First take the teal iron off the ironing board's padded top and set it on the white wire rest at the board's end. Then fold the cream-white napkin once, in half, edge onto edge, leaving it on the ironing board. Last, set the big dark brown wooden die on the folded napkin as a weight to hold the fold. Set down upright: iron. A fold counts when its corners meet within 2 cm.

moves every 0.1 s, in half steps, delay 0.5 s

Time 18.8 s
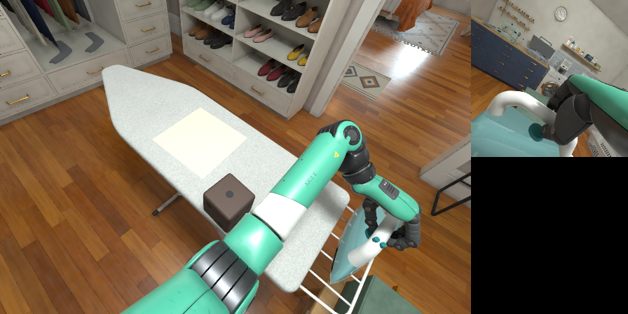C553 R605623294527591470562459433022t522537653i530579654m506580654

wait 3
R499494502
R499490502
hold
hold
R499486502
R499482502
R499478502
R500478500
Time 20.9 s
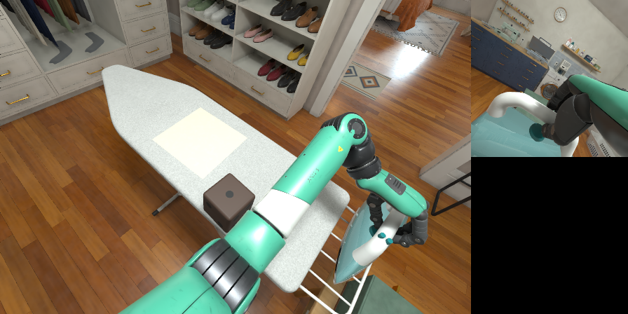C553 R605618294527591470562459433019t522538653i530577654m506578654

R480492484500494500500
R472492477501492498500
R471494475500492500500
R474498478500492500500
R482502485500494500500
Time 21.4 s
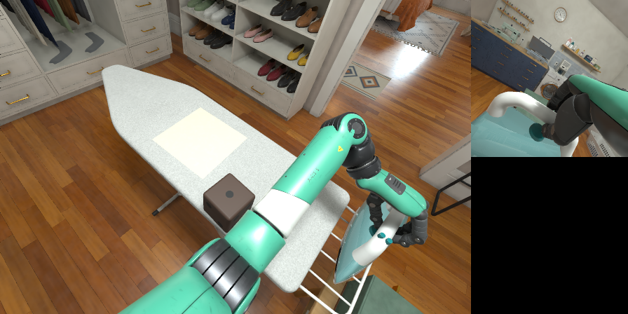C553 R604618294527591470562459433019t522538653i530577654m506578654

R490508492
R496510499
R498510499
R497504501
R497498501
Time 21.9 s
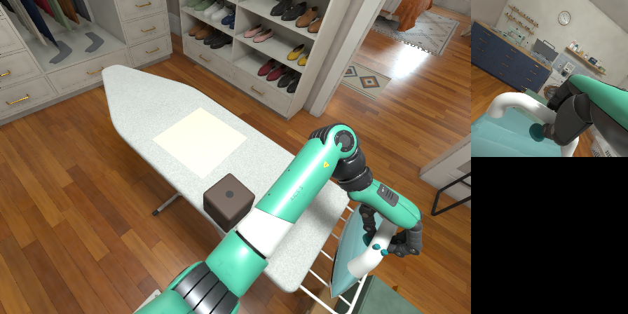C553 R598618288530591472567459438019t521538653i530577654m506578654

hold
hold
hold
R500494500
R500496500
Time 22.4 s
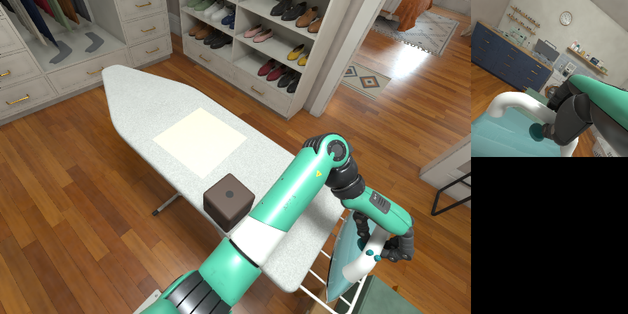C553 R597623287530591473567459438019t521538653i530577654m506578654

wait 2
R498498499
R500506500t502518495i500490497m500495498
Rt501506498i500497499m500498499
Rt500498500i500501500m500501500
Rt500497500i500502500
Rt500497500i500502500m500502500
Rt500497500i500502500m500502500
Rt500494500i500506500m500506500
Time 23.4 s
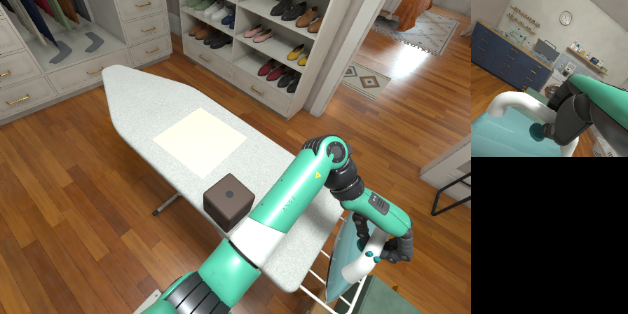C553 R597623286530591473567459438018t521539652i530577654m506578654

Rt500490501i500513500m500511500
Rt500491501i500510501
hold
hold
Rt501499500
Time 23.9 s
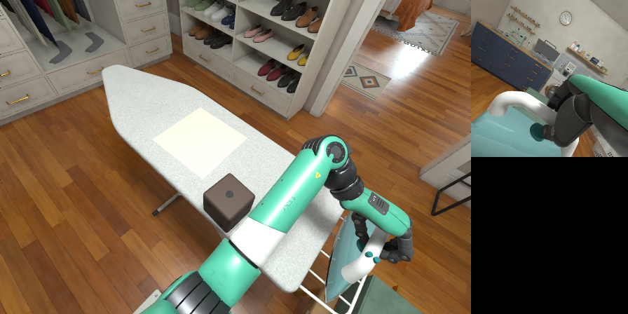C553 R597624287530591473567459438024t521536652i530580654m506580654

hold
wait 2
R495482502t500497500i500502500m500502500
R491462507t500491500i500508500m500508500
R485446514
R479436518500498500500t500499500i500501500m500501500
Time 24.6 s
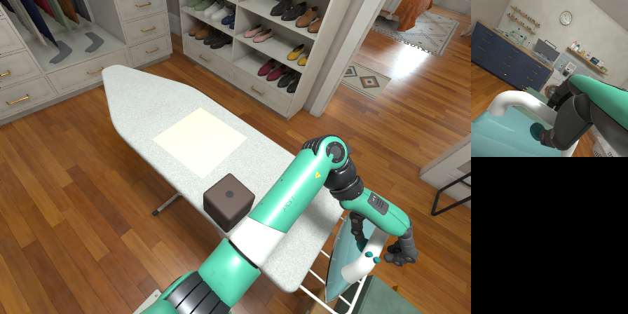C553 R597624287530591473567459438045t521525653i530591655m506591654

R462434525500494500500t500497500i500503500m500503500
R444442533499486502500t500492500i500508500m500508500
R425464539499478502500t500485500i500514500m500514500
R414484539499470502500t500483500i500517500m500517500
R408496539499466502500t500485500i500515500m500515500
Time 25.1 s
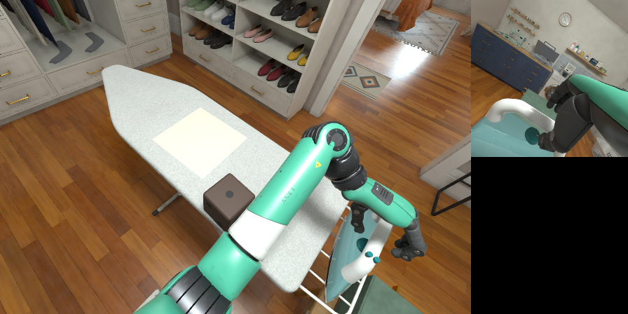C553 R594615289530591473568459439060t521518653i530598655m506598654

R408500539499468502500
R407500541499468502500
R407498541499468504500
R408498539499468504500
R409500540499466502500
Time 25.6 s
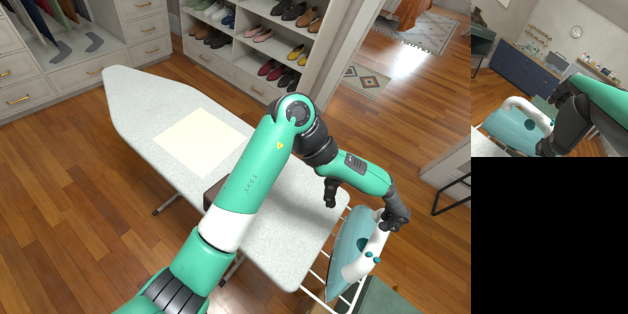C553 R575603299535592480579460454092t521502653i530614655m506614654

R407502541501466503500
R409506542501468504500
R409512540499466504500
R409518540499466504500
R409526540501468504500
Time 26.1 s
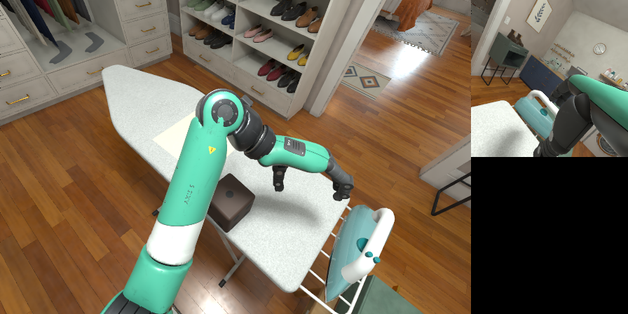C553 R549603311538592490590461481105t521496653i530621655m506620654

R414532539501470503500
R416538538501470503500
R416544538501468504500
R416548538501468504500
R419550537501470503500
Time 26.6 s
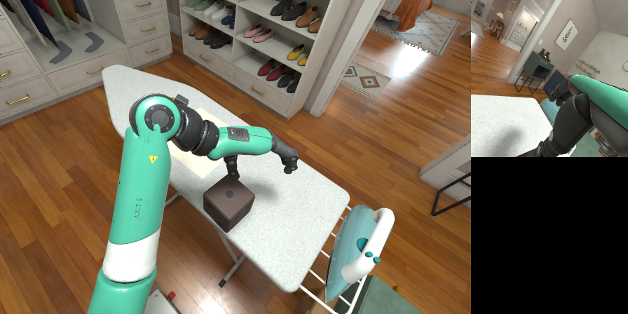C553 R524605323538593502592462511105t521496653i530621655m506620654

R419550537501470503500
R419550537501470504500
R419548537501470504500
R419550537501470504500
R421550538501470503500
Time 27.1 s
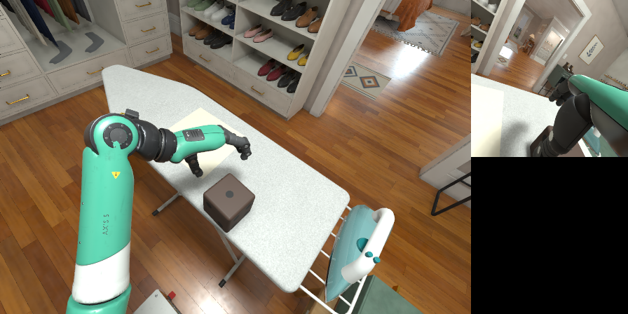C553 R500617334534593513585463537105t521496653i530621655m506620654

R423548536501470503500
R432542531501474504500
R442536526501478504500
R457526521501484503500
R470520513501488503500
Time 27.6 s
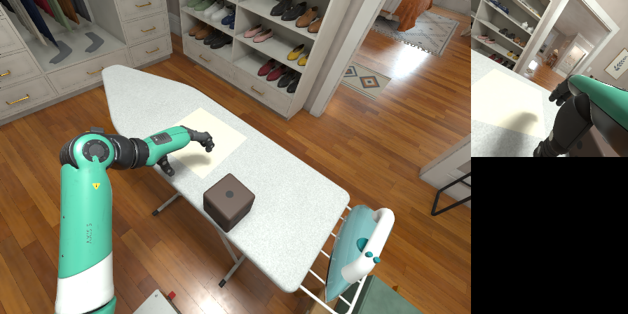C553 R478630345528594521573465559105t521496653i530621655m506620654

R487512508
R497504503
hold
hold
Rt500499500i499500500m500499500
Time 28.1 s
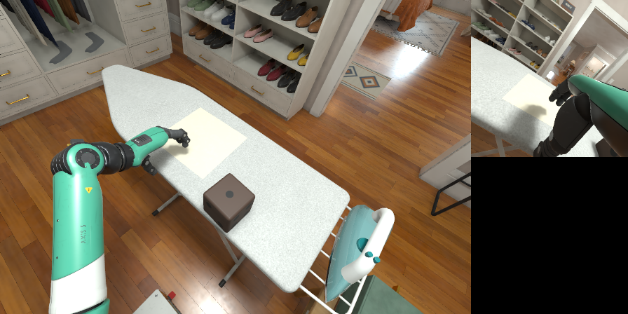C553 R461639352523594526560466572105t521496653i530621655m506620654

Rt500497500i497503500m500483498
Rt500494499i495506499m501451479
Rt500493499i493507498m502443457
Rt500494499m502457445
Ri497503499
hold
Rm501499495
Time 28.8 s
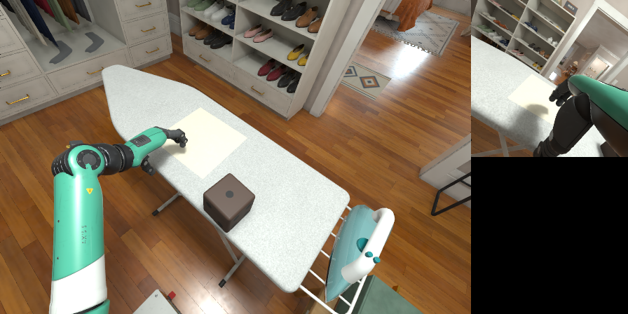C553 R460640353521594527559466573104t521494653i529622655m506616654

hold
Rt500505501i499495501
Rt500509501m500500499
Ri500495501
Rt500503501i500499500
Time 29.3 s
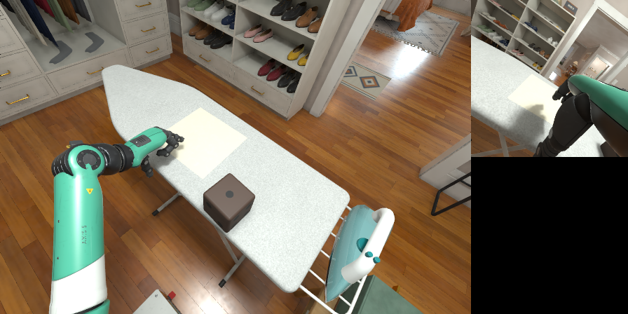C553 R460640353521594527559466573085t521487652i522630653m508555596

Rt500508502i500494501m500500497
Rt500501500i500504499m499500500
Rt500506501i500503500m500500499
Rt500511501i500497501m500500497
Rt500517501i500487502
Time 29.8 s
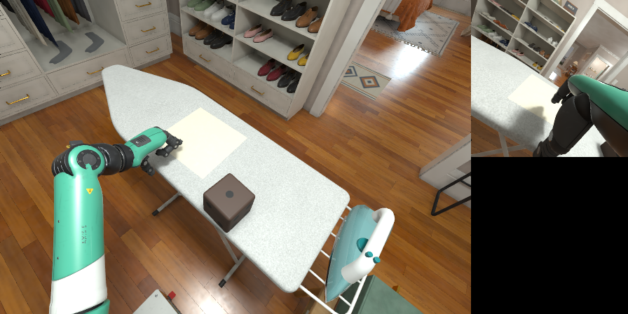C553 R460640353521594527559466573073t521494653i521620655m509554593

Ri500489501m500500496
Rt500505500i500495500m500500496
Rt500483498i500516496m500500505
Rt500481498i499522496m500500503
Ri499517496m500500503
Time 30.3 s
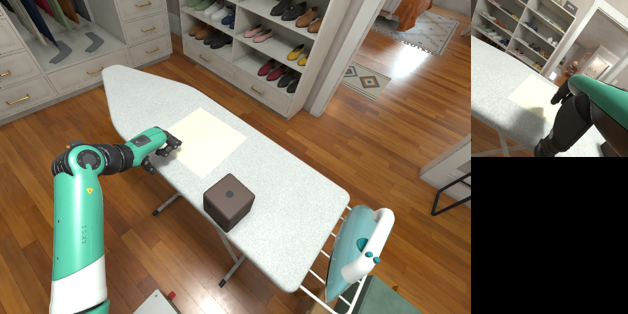C553 R460640353521594527559466573065t521500654i522616657m508554591

Rm500500502
R500504500t500491499i500511497m500500503
R500514500i500512497
R501522498
R501524498
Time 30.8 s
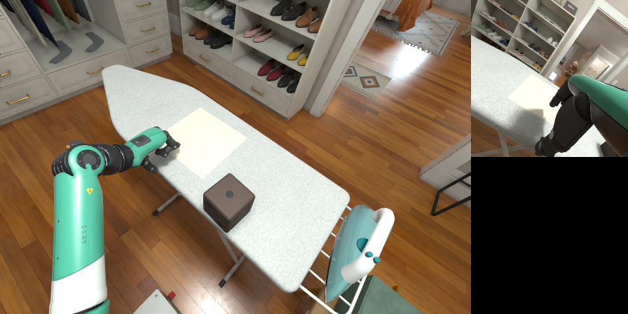C553 R460640353521594527559466573062t521501654i522612657m509554591

R498524499
R498522499
R501516498
R500508500
hold
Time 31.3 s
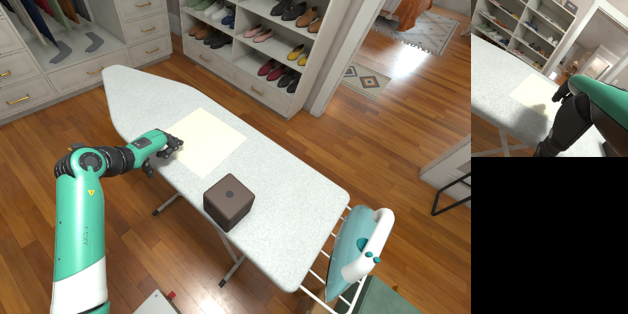C553 R460643353521594527559466573081t521488653i521626654m509554593

hold
hold
R498506495
R494514492
R496518494
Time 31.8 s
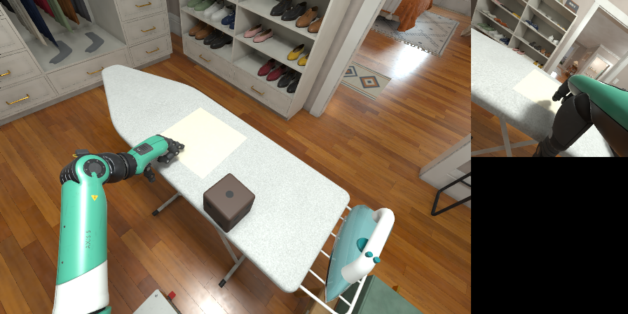C553 R460648352521594527559466573082t521488652i521627654m509554593

R499514497
R499508497
hold
hold
hold
R497500497
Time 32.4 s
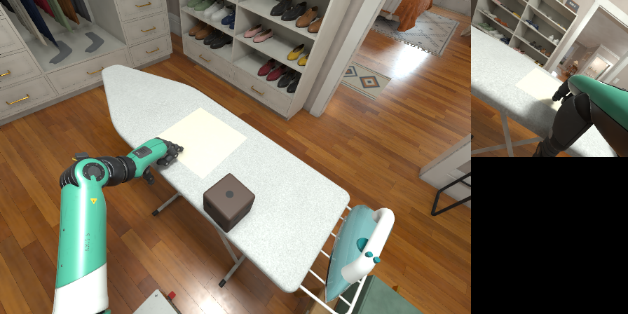C553 R460650351521594527559466573082t521488652i521627653m509554593

R494502494
R491502488
R488500485i501500500
R486500480
R483500477
R481500476
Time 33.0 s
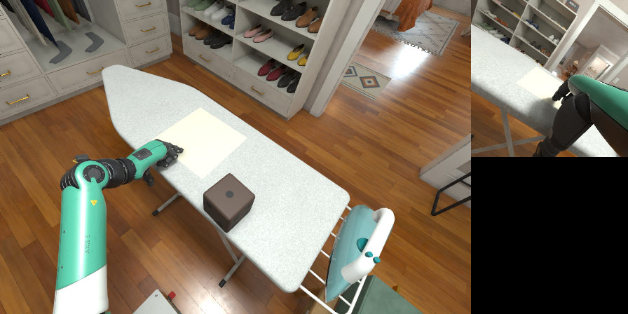C553 R459651351521594527559466573082t521488652i521628653m509554593

R480502474
R480502474
R480502474i499501500
R480502474
R482500474
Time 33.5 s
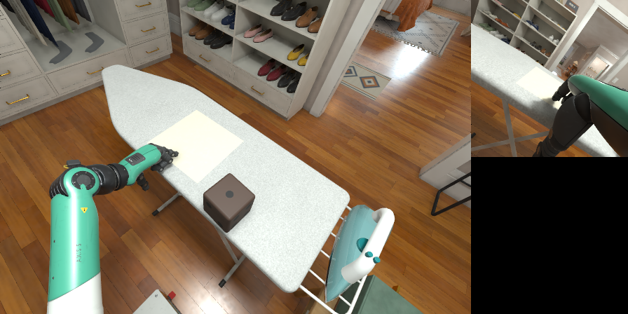C553 R455651346521594527559465573082t521488652i522627654m509554593

R482500479
R485500482
R488500485
R493500491
R496500494
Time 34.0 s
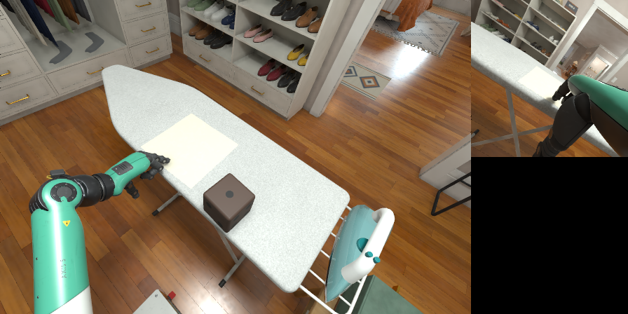C553 R450652339521594527559465573083t521488652i521629653m509554593

hold
hold
hold
hold
Ri500499501
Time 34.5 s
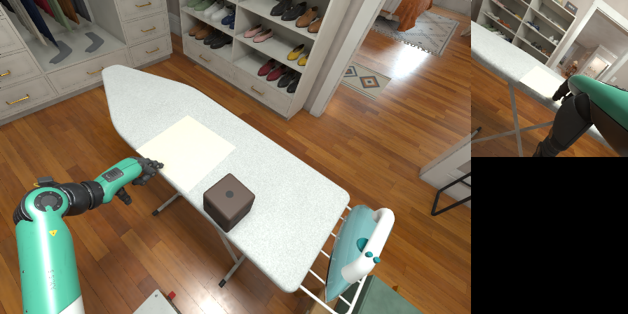C553 R446651334521594527559466573083t521488652i521628653m509554593

hold
Ri501498501
R500498500
R500492500
R502488505
R507490511i499501500
R514496515
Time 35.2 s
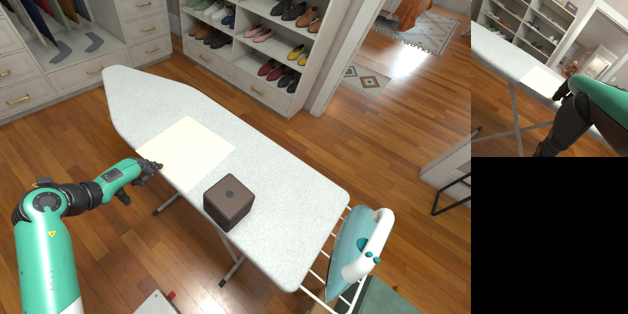C553 R446651334521594527559466573082t521488652i521628653m509554593

R517502519
R515504518
R508506513
R504508506
R502508501
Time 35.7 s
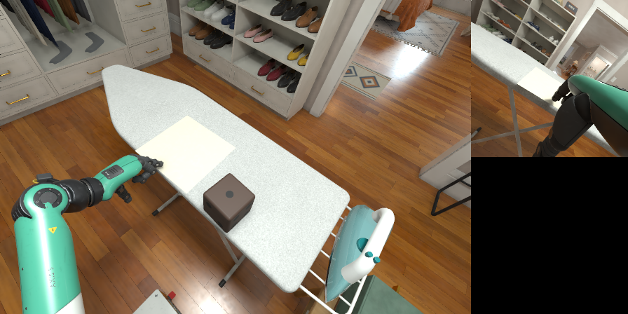C553 R447649336521594527559466573082t521488652i522626654m509554593

R500506500
R499504497i500502499
R498502495i500503499
R496502494
R493502491i500502499
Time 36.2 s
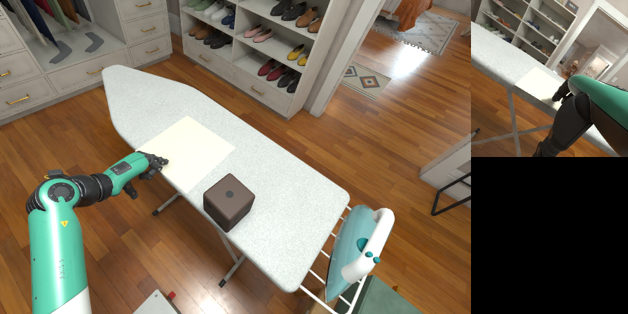C553 R450651339521594527559466573081t521488652i521626654m509554593

R491502488
R489500488
R489502488i501501500
R491502488
R494502492
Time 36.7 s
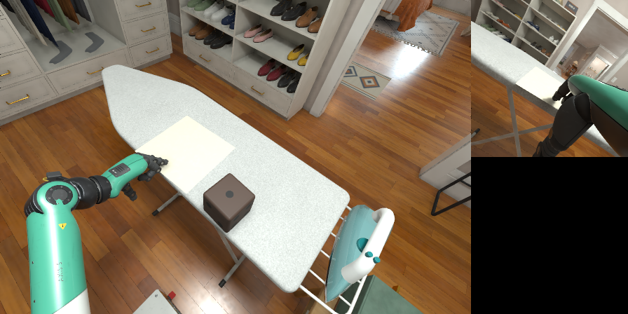C553 R449652338521594527559465573083t521488652i521629653m509554593

hold
R499500497i500499500
hold
hold
Ri499498501
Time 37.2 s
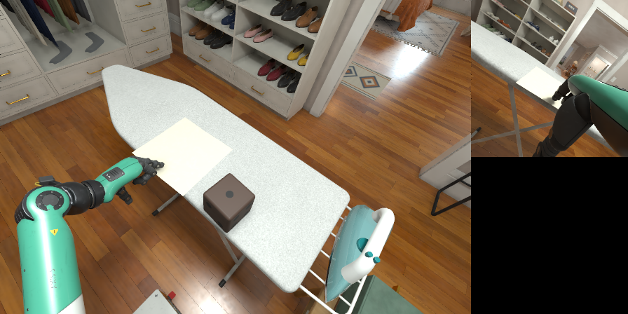C553 R446652335521594527559465573083t521488652i522629653m509554593

hold
hold
hold
R498500499
R499500497i500498501
R499494497
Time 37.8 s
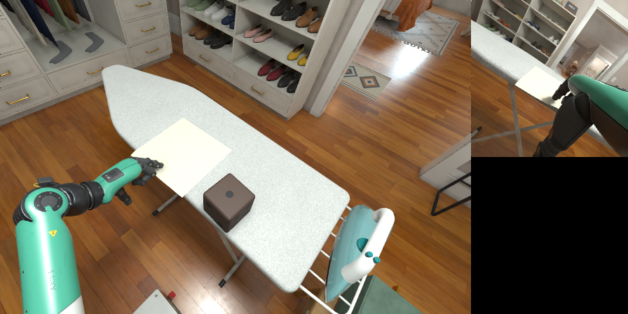C553 R446652334521594527559466573083t521488653i522629653m509554593

R498488499t500503501
R499488504503498499500i500499500
R499492508506498496500t500508502i500495501m500500498
R497496508506500494500t500502500i500498500m500501500
R497498509509500493500t500501500i499500500m500501500
R496500511509500493500t500508502i500495501m500500498
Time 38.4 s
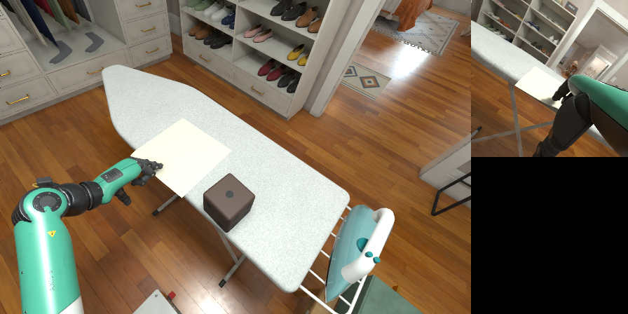C553 R446651334521594527559466573082t521488653i522627654m509554593

R494502511509500493500t500503499i500502498m500499500
R494504511511500493500t500501499
R494504511512500491500t500500498i500503498
R494504511512500491500t500502499i500497499
R492504510512500491500t500504500i500495500
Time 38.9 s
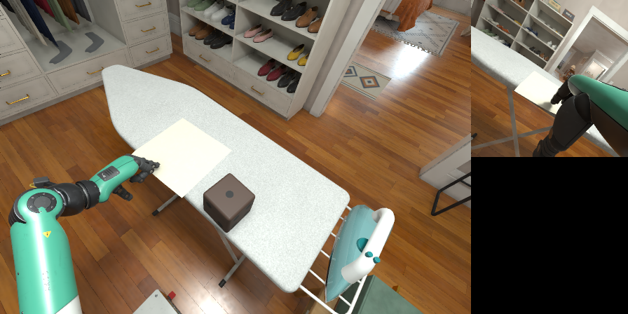C553 R445649336525591532556459572072t522494654i522617656m508555593

R492504512512500489500t500505500i500495500
R492504512514498490500t500506500i500494500
R492504512514498490500i500494500
R492506512514500490500t500505500i500494500
R491504514514500490500t500505500i500496500
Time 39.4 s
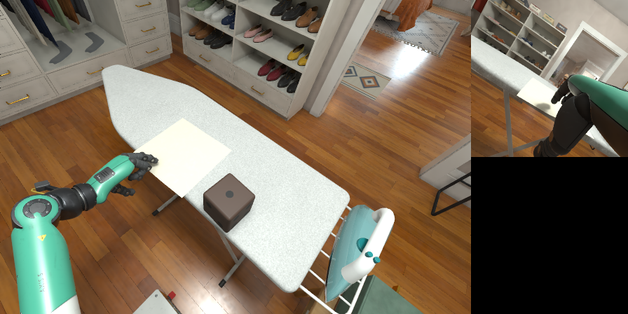C553 R444650339532586541553448567066t522499653i522617655m509554592

R492504512512500489500t500505500i500495500
R492504512512500489500t500505500
R491504514514498490500t500505500i500495500
R491504514514498490500t500505500
R492504512514500490500t500505500i500495500
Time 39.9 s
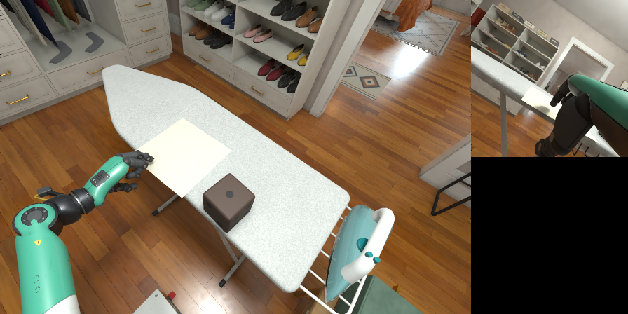C553 R442650343539577550547436561055t522505653i522608654m509554593

R493502513514500490500t500504500i500496500
R493500513512500489500t500504500i500495500
R492502510512500489500t500504500i500496500
R492500512512500491500t500504500i500495500
R492500510512500491500t499504500i500496500
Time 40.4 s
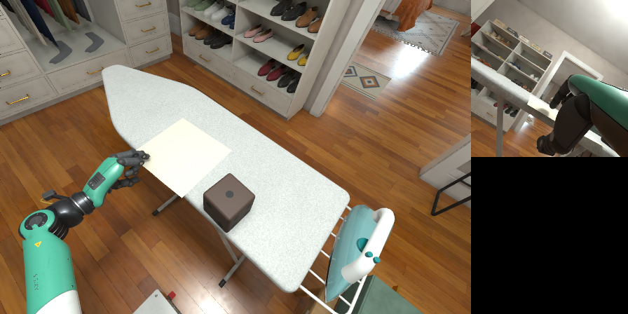C553 R440651347547564561539423551043t522514653i522600654m509554593

R492500510512500491500t499504500i500495500
R492500510512498491500t500504500i500496500
R495500509509498493500t500504500i500496500
R495500509508500494500t500504500i500496500
R495500509508500494500t500504500i500496500
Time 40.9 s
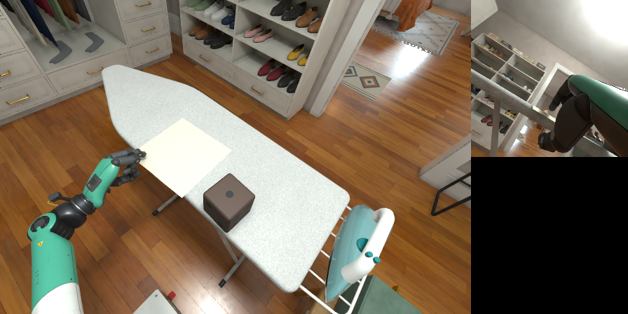C553 R438651351553551568531414540034t522520653i522594655m509554593

R495500507506500494500t500504500i500496500
R496498505506500496500t500504500
Rt500504500i500498500
R499500502501500498500t500504499i500496499
Rt501509498i502490498m500500497
